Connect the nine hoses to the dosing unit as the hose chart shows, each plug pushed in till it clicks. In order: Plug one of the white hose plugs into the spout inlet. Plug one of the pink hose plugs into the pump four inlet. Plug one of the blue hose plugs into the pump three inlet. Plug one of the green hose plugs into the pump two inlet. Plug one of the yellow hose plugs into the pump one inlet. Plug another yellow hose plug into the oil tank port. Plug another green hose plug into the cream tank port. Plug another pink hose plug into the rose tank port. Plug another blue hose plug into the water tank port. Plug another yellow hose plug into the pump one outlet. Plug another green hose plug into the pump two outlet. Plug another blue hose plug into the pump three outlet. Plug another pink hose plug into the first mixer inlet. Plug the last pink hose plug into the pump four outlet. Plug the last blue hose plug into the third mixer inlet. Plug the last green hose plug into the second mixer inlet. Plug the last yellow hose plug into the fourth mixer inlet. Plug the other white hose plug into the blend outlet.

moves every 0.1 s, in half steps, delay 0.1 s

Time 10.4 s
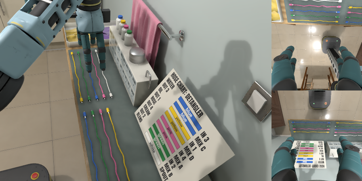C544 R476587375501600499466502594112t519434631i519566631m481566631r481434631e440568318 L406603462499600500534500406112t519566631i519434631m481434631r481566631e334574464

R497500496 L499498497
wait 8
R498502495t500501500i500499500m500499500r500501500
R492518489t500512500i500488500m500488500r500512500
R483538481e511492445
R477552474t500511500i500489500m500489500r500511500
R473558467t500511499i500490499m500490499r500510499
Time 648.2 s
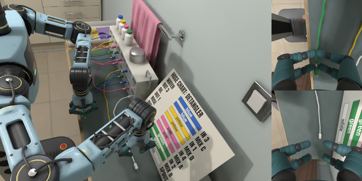C544 R516670348499600499594501534024t519480609i519520609m481520609r481480609e460615295 L459691406501600500595499531000t519506610i519493610m481487609r481512609e445633479

L446486572499466502500
L452486572499464502500
L460486570500464500500
L466484566502462501500e467490564
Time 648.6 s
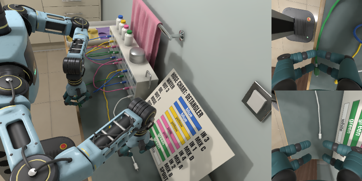C544 R516670348499600499594501534024t519480609i519520609m481520609r481480609e460615295 L451689418501600499587500549000t519506610i519493610m481487609r481512609e441633492

L469482565502460501500
L472480562501458503500
L477478562501456503500
L479476559501454503500
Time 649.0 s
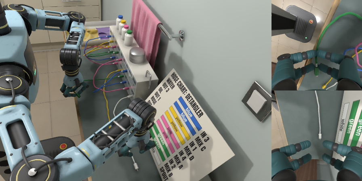C544 R516670348499600499594501534024t519480609i519520609m481520609r481480609e460615295 L446686428501600499573500568000t519506610i519493610m481487609r481512609e434632503

L480476557502454501500
L481476549500454500500
L485474546500452500500
L490470544500452500500
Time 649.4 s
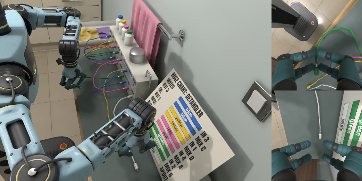C544 R516670348499600499594501534024t519480609i519520609m481520609r481480609e460615295 L443681438501600499552500585000t519506610i519493610m481487609r481512609e427630511

L496468545502452501500
L504464542502452501500
L511464543502454501500
L516466541500456500500
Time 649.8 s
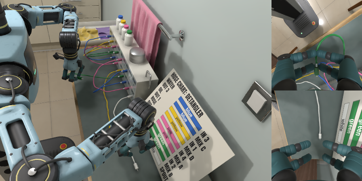C544 R516670348499600499594501534024t519480609i519520609m481520609r481480609e460615295 L443676445501600499526500597000t519506610i519493610m481487609r481512609e421628517

L520470536500458500500
L527476533500460500500
L530482530500462500500
L542490529500464500500
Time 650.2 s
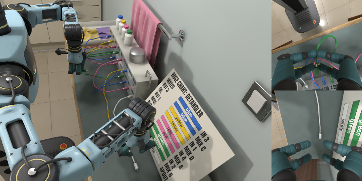C544 R516670348499600499594501534024t519480609i519520609m481520609r481480609e460615295 L446671451501600499501501600000t519506610i519493610m481487609r481512609e417625521

L552494529500466500500
L567496532500470500500
L573498533500474500500
L574500531501480498500
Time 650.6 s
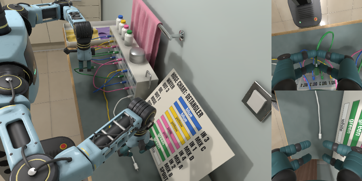C544 R516670348499600499594501534024t519480609i519520609m481520609r481480609e460615295 L456670456500600499481501598000t519506610i519493610m481487609r481512609e417624521

L568502528501488498500
L564506524501494498500e519494489
L558512523501496498500
L550516520
